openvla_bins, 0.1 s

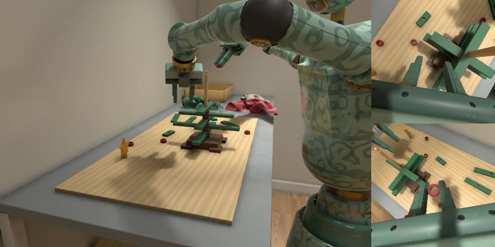R 136 -241 1067, -60 79 -11, -46 -23 86, 23. L -8 -82 875, -3 72 70, 100 0 4, 40. Base. Camera 341, 0 -96 -26

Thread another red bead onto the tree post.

124 123 114 128 128 128 0 117 132 130 132 115 124 93 128 128 128
